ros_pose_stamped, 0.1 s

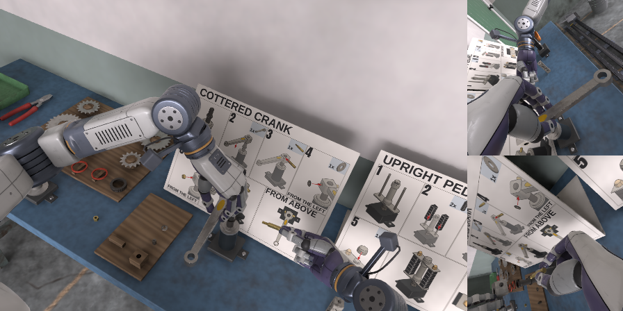R 568 -142 149, -1 100 0, 77 1 -64, 0, tips 15 37 124, 16 57 125, 7 45 62, -10 43 56, -22 42 50. L 503 -11 197, 1 0 -100, -2 100 0, 14, tips 16 -32 125, 22 -61 126, 4 -61 125, -12 -60 122, -28 -57 109. Base. Camera 109 -196 775, 66 28 -70, 48 -87 10
right_pose: {position: {x: 0.5680, y: -0.1421, z: 0.1489}, orientation: {x: -0.638, y: -0.303, z: -0.296, w: 0.643}}
right_gripper: {position: 0.0000}
right_thumb: {thumb_x: 0.0152, thumb_y: 0.0374, thumb_z: 0.1239}
right_index: {index_x: 0.0162, index_y: 0.0566, index_z: 0.1250}
right_middle: {middle_x: 0.0067, middle_y: 0.0450, middle_z: 0.0623}
right_ring: {ring_x: -0.0103, ring_y: 0.0428, ring_z: 0.0556}
right_little: {little_x: -0.0221, little_y: 0.0421, little_z: 0.0505}
left_pose: {position: {x: 0.5034, y: -0.0108, z: 0.1970}, orientation: {x: -0.012, y: 1.000, z: 0.002, w: 0.005}}
left_gripper: {position: 0.0138}
left_thumb: {thumb_x: 0.0162, thumb_y: -0.0322, thumb_z: 0.1246}
left_index: {index_x: 0.0218, index_y: -0.0609, index_z: 0.1262}
left_middle: {middle_x: 0.0040, middle_y: -0.0610, middle_z: 0.1251}
left_ring: {ring_x: -0.0121, ring_y: -0.0601, ring_z: 0.1221}
left_little: {little_x: -0.0277, little_y: -0.0567, little_z: 0.1088}
base: {forward: 0.0000, left: 0.0000, turn_left: 0.000}

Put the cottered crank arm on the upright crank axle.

right_pose: {position: {x: 0.5677, y: -0.1412, z: 0.1496}, orientation: {x: -0.639, y: -0.304, z: -0.296, w: 0.642}}
right_gripper: {position: 0.0003}
right_thumb: {thumb_x: 0.0166, thumb_y: 0.0476, thumb_z: 0.1201}
right_index: {index_x: 0.0180, index_y: 0.0459, index_z: 0.1211}
right_ring: {ring_x: -0.0106, ring_y: 0.0431, ring_z: 0.0555}
right_little: {little_x: -0.0217, little_y: 0.0421, little_z: 0.0504}
left_pose: {position: {x: 0.5033, y: -0.0199, z: 0.1900}, orientation: {x: -0.009, y: 1.000, z: 0.000, w: 0.000}}
left_gripper: {position: 0.0000}
left_thumb: {thumb_x: 0.0162, thumb_y: -0.0532, thumb_z: 0.1174}
left_index: {index_x: 0.0202, index_y: -0.0484, index_z: 0.1216}
left_middle: {middle_x: 0.0042, middle_y: -0.0564, middle_z: 0.1232}
left_ring: {ring_x: -0.0118, ring_y: -0.0570, ring_z: 0.1211}
left_little: {little_x: -0.0276, little_y: -0.0574, little_z: 0.1088}
base: {forward: 0.0000, left: 0.0001, turn_left: 0.000}
